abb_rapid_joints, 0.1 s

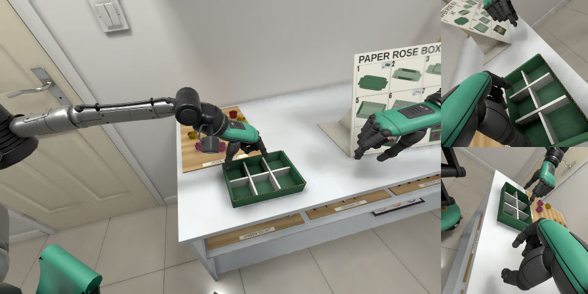R joints 99 43 -80 66 129 -89 -84, 573 -176 876, -5 13 -99, -31 94 14, 25, tips 14 19 125, 15 75 125, 7 43 74, -10 40 66, -22 40 59. L joints 114 66 -101 124 87 -44 6, 486 112 861, 5 -6 -100, -60 80 -8, 70, tips 15 12 123, 16 -104 124, 6 -43 77, -10 -40 66, -22 -39 59. Torso joints 149. Base. Head 23 29. Camera 194 36 1192, 65 34 -68, 38 -92 -10
T_ROB_R: MoveAbsJ [99.0,42.6,-80.3,66.4,128.7,-89.1,-83.6], vmax, fine, tool0;
T_ROB_R: g_MoveTo 25.2;
T_ROB_R: Set_thumb [14.5,18.9,124.5];
T_ROB_R: Set_index [15.0,74.9,125.3];
T_ROB_R: Set_middle [6.5,43.2,74.0];
T_ROB_R: Set_ring [-9.8,40.5,66.2];
T_ROB_R: Set_little [-21.7,39.6,59.0];
T_ROB_L: MoveAbsJ [113.8,66.2,-101.4,124.3,86.9,-44.1,6.3], vmax, fine, tool0;
T_ROB_L: g_MoveTo 70.2;
T_ROB_L: Set_thumb [14.7,11.6,123.1];
T_ROB_L: Set_index [15.9,-103.9,124.4];
T_ROB_L: Set_middle [6.1,-43.3,76.5];
T_ROB_L: Set_ring [-9.7,-40.0,65.9];
T_ROB_L: Set_little [-21.8,-39.3,59.1];
Set_torso [148.9];
Set_base [0.0,0.0,0.0];
Set_head [23.1,29.2];

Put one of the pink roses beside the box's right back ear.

T_ROB_R: g_MoveTo 25.4;
T_ROB_R: Set_thumb [14.6,18.6,124.5];
T_ROB_R: Set_index [15.0,75.0,125.3];
T_ROB_R: Set_middle [5.7,43.3,74.0];
T_ROB_R: Set_ring [-9.8,40.5,66.3];
T_ROB_R: Set_little [-21.8,39.5,59.1];
T_ROB_L: g_MoveTo 70.7;
T_ROB_L: Set_thumb [14.7,12.2,123.4];
T_ROB_L: Set_index [15.7,-105.6,123.7];
T_ROB_L: Set_middle [6.0,-43.2,74.9];
T_ROB_L: Set_ring [-9.7,-39.9,65.5];
T_ROB_L: Set_little [-21.6,-39.8,58.7];
Set_base [0.0,0.1,0.0];
